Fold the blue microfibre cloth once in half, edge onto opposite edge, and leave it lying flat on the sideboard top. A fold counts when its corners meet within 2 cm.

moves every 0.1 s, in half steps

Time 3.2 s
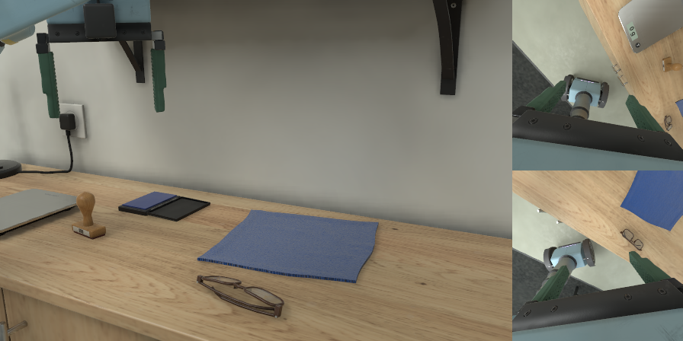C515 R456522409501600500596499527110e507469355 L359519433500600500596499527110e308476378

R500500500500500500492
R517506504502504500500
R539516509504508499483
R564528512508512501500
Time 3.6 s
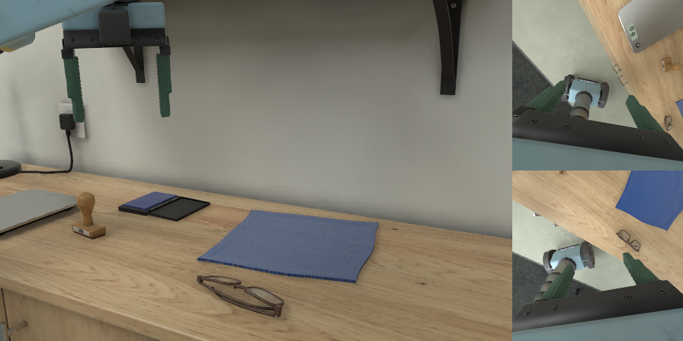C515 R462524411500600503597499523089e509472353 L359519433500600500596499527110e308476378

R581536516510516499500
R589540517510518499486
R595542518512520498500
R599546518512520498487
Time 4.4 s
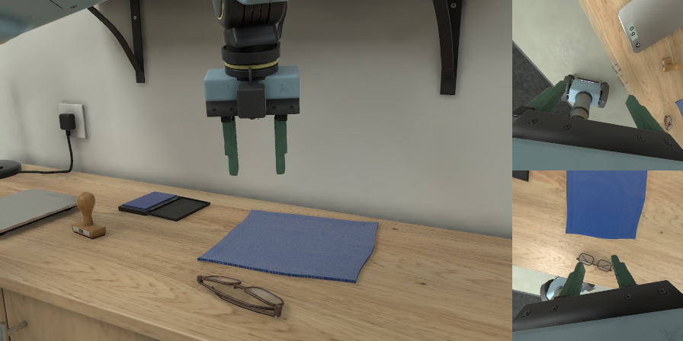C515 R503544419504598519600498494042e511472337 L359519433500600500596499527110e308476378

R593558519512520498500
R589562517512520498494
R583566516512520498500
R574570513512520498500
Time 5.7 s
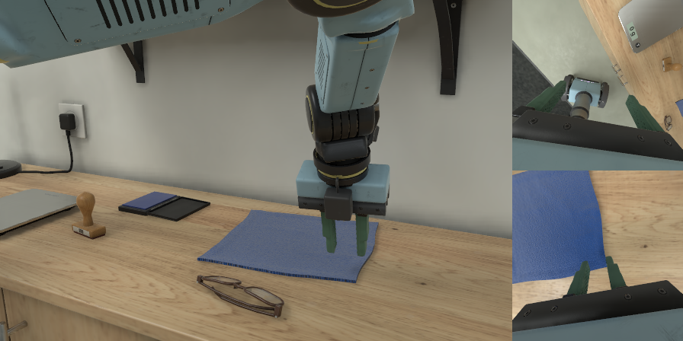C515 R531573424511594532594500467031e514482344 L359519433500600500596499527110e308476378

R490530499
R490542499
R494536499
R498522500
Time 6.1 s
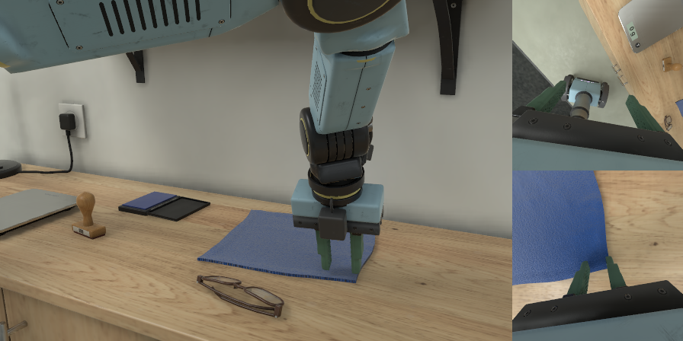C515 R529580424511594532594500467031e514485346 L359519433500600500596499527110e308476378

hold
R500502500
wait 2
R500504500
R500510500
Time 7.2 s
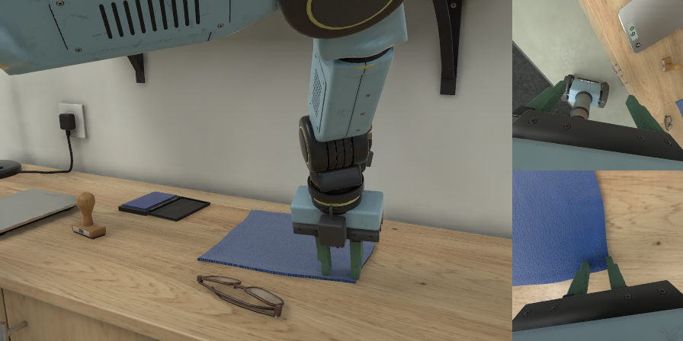C515 R529582424511594532594500467026e514486347 L359519432500600500596499527110e308476378

R492506503500500500490
R492506503500500500490
R490506503500500500490
R490506503500500500495
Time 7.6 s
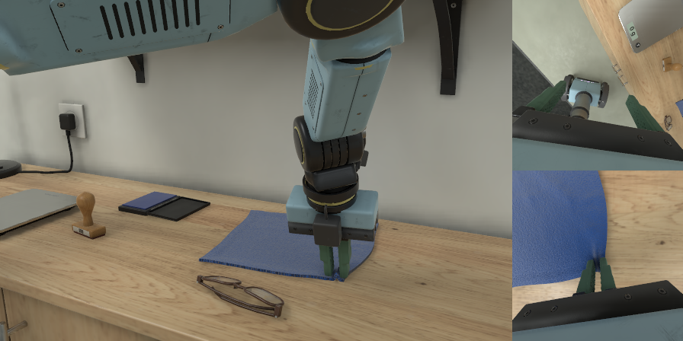C515 R528582424512594533594500467011e514486347 L359519432500600500596499527110e308476378

R490506503500500500495
R490506503
hold
hold
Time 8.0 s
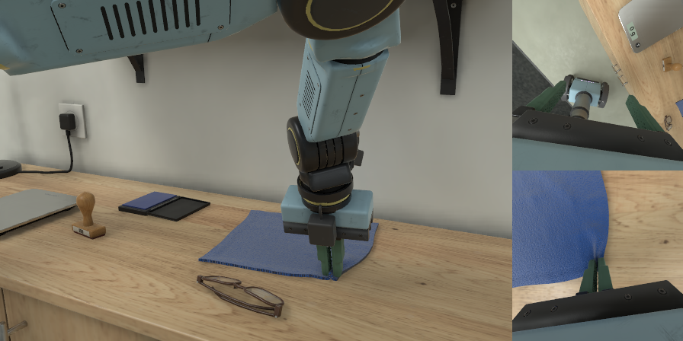C515 R526582425512594533594499466005e514486348 L359519432500600500596499527110e308476378

R496506501498498502490
hold
hold
R492484501497500492500
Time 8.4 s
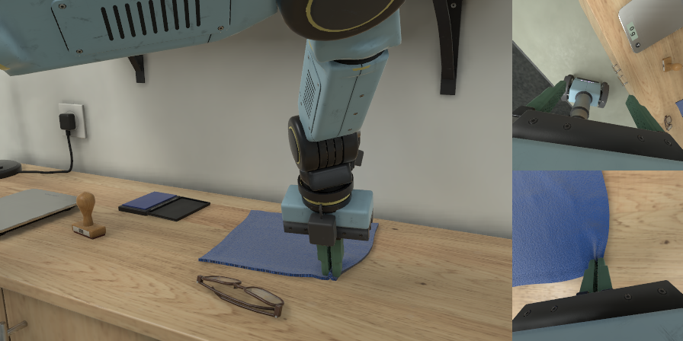C515 R526582425511594532594500467004e514486348 L359519432500600500596499527110e308476378

R486460502494500483500
R473440507491500475500
R457434511488500471500
R444440517488500467500
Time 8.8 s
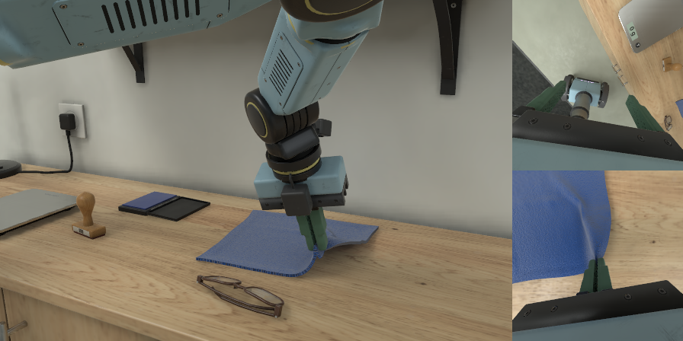C515 R520570426527593526593482468004e513483348 L359519432500600500596499527110e308476378

R430454521488500465500
R420474522490500465500
R418492522490500467500
R418512522488500467500
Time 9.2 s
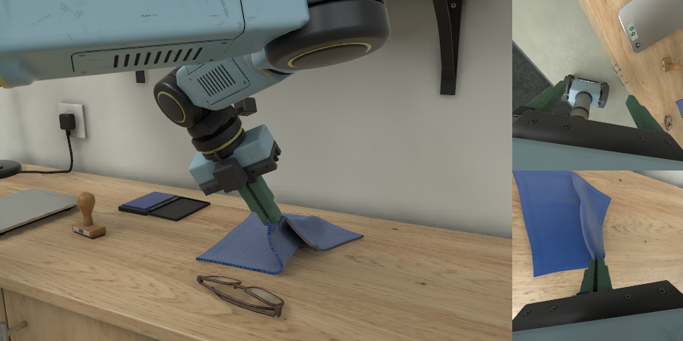C515 R503564431550585519585457470004e512497359 L359519433500600500596499527110e308476378

R422528520488500467500
R434542516490500467500
R447550513490500469500
R461548507491500475500
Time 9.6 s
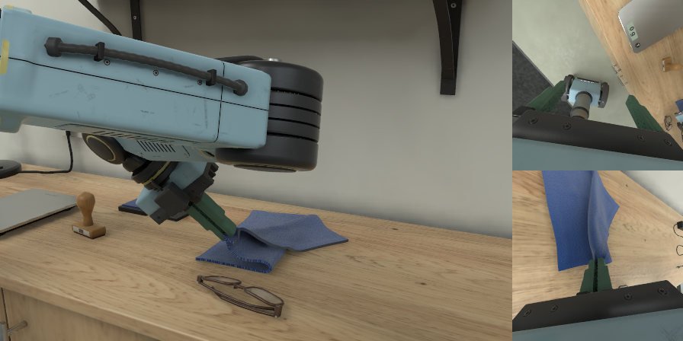C515 R489572435568572512572436474004e502522374 L359519433500600500596499527110e308476378

R476540505494498483500
R490524503497498490500
hold
hold
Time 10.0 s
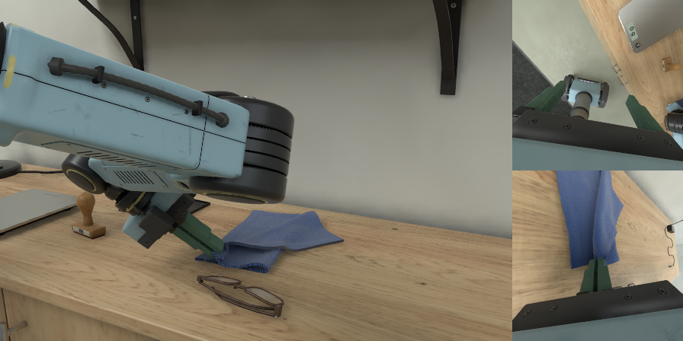C515 R486578435574566510567429477003e497528377 L359519433500600500596499527110e308476378

hold
hold
hold
R502502498
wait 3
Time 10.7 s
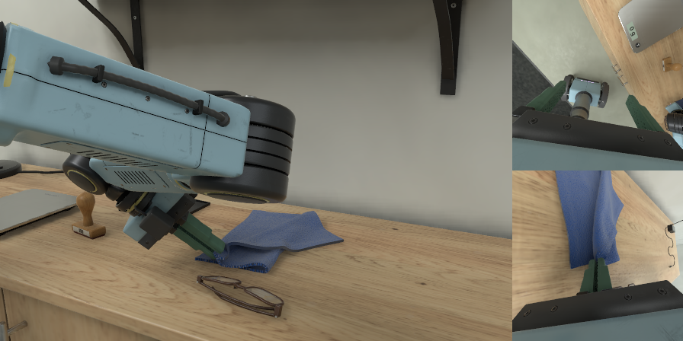C515 R486578435574567510567429477003e497528377 L359519433500600500596499527110e308476378

R495498509
R492498517500500500517e490498515
R492498513e490500513
R491492507500500500521e493502507
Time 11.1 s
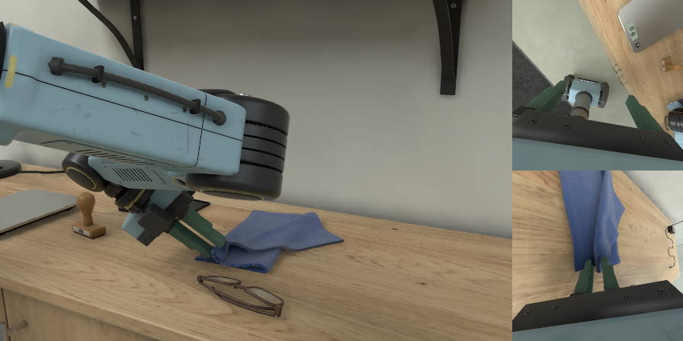C515 R485578437574567510567430476017e495528379 L359519433500600500596499527110e308476378

R486482504e494492513
R485468510502500502500e499468520
R506452517505504511500e515452506
R533442524511510523500
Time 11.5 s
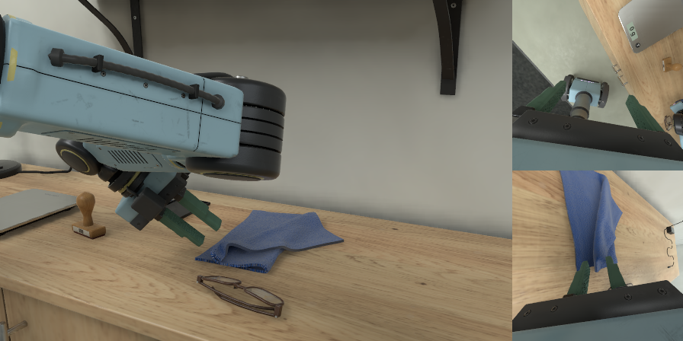C515 R483571440572569511569432475030e496522381 L359519433500600500596499527110e308476378

R558452531514512529500
R571468537516510530500
R579482538516510530500
R581490538516510530500
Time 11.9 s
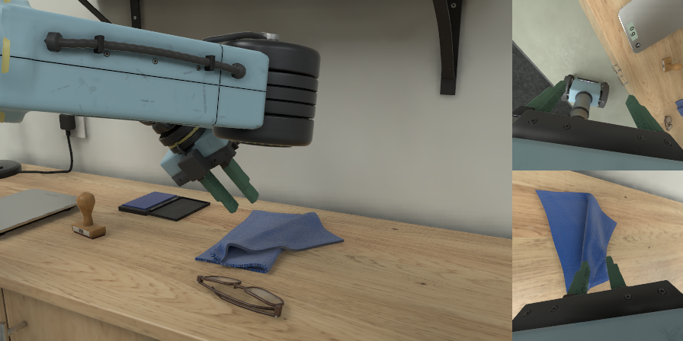C515 R498563447556582514579453462030e503513375 L359519433500600500596499527110e308476378

R581496538514510529500
R581500538514510529500
R583504538516510528500
R581506536516510528500
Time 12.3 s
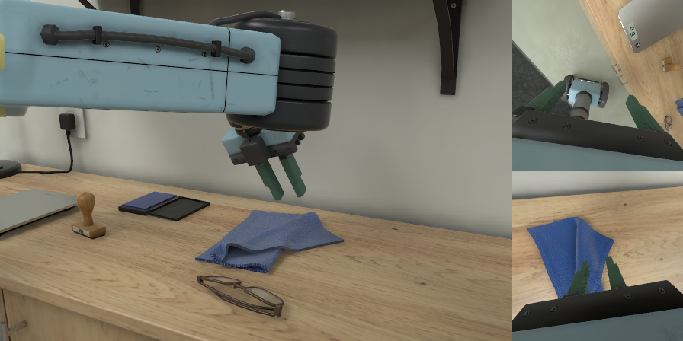C515 R516563455538591520584476451030e506509371 L359519433500600500596499527110e308476378

R575512533513510527500
R566518530513508525500
R547522522510506519500
R530524514508504513500
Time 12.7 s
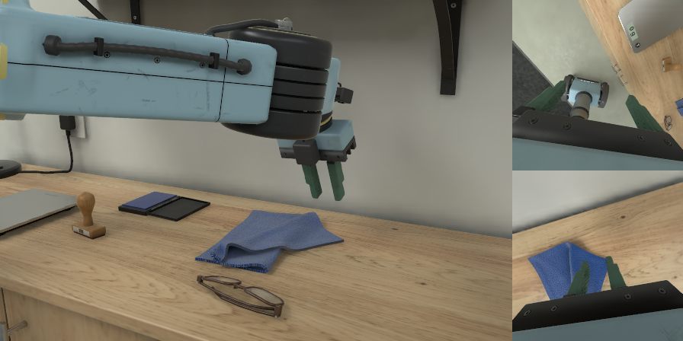C515 R530566462522594527583496445030e504512374 L359519433500600500596499527110e308476378

R513516508505502505500
R504506501
R500500498500500500500
hold
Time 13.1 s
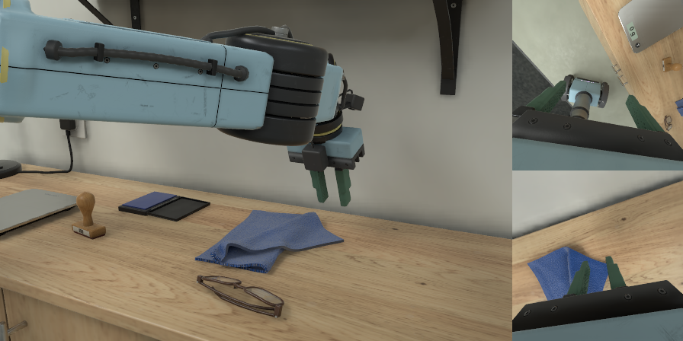C515 R532568462519594529583500444030e504513374 L359519433500600500596499527110e308476378

R498504498
R495522491
R492540481
R496552482
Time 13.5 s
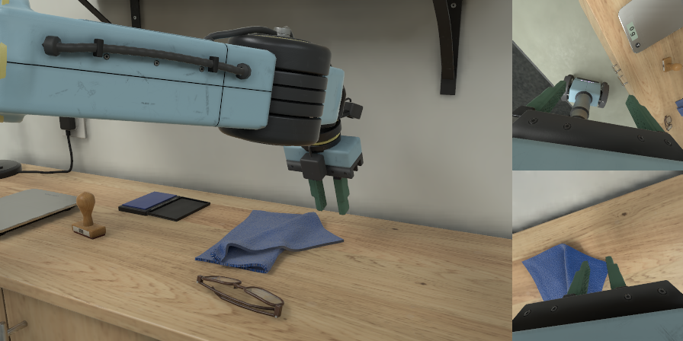C515 R531572460519594528583500444030e505513372 L359519433500600500596499527110e308476378

R499554490
R498546496
R498532500
R500516500
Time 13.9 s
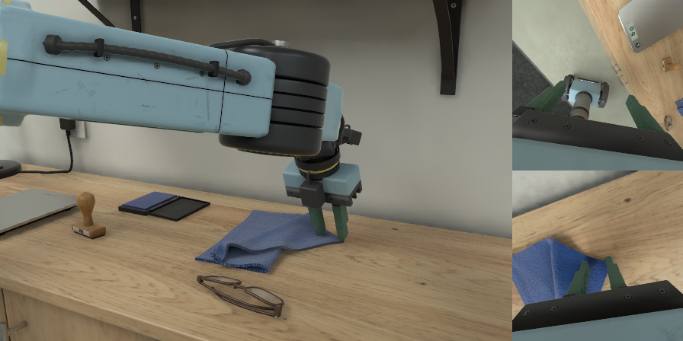C515 R531582459519594529583500444030e504516372 L359519433500600500596499527110e308476378

hold
hold
hold
R496506501498500500490
R494506503498500500490
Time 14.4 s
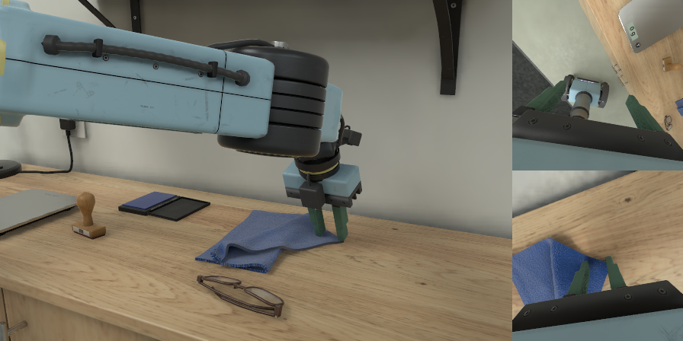C515 R531582459519594529583500444030e504516372 L359519432500600500596499527110e308476378

R493506505500500500490
R491506505
R491506505
R489506507
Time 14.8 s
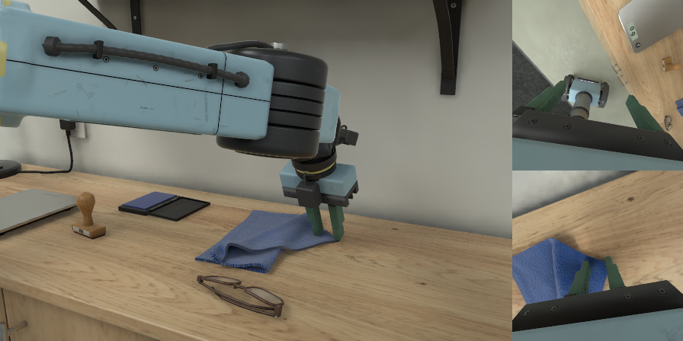C515 R529582460519594529582500443021e504516373 L359519432500600500596499527110e308476378

R493506505498498500490
R493506505498498500490
R496506502498500500494
R496506501500500500495
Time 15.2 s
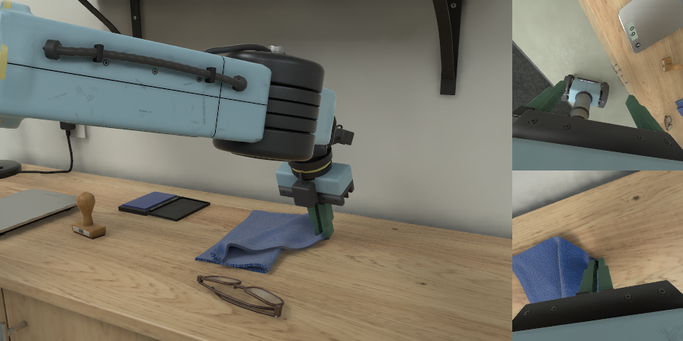C515 R528582461519594529583500444005e503517374 L359519432500600500596499527110e308476378

hold
R500506500
R500506500498500500500
R500506500498500500490
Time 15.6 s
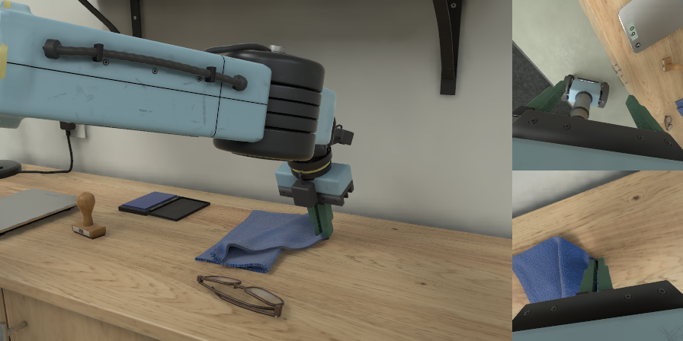C515 R528582461519594529583500444005e503517374 L359519432500600500596499527110e308476378

hold
R498502500
R496488502497496492500e502490502
R491470509494494483500e499484506
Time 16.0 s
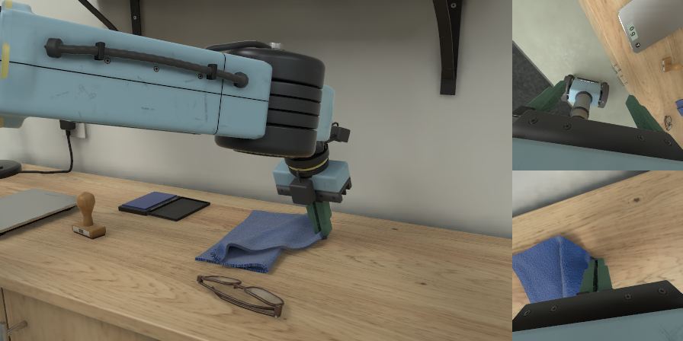C515 R527580462523593527584496445004e503516374 L359519433500600500596500527110e308476378

R482454518491490475500e490492519
R472448530490488469500
R463456539490488465500
R457464546490488465500
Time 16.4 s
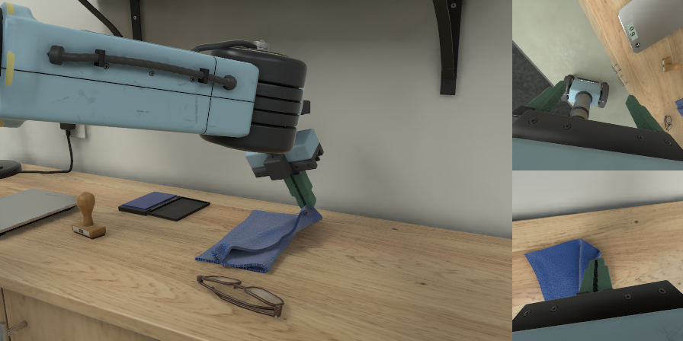C515 R522571467539589524584476452004e499516380 L359519433500600500596499527110e308476378

R452478548490488465500
R450490551490488465500
R450504551490488465500
R452514548490486465500
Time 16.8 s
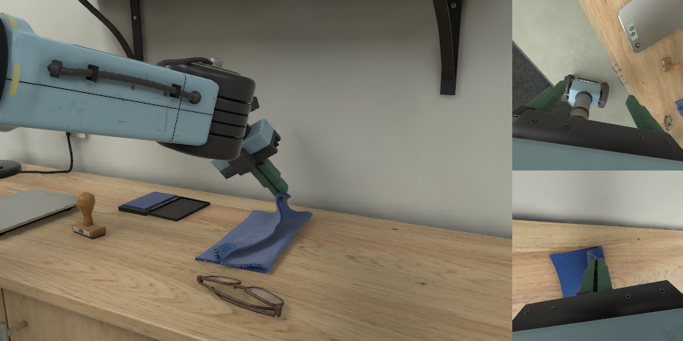C515 R510569479561577521578448464004e486520392 L359519433500600500596500527110e308476378

R457524542490488467500
R466532535492490471500
R475534523493490477500
R484528514496492482500
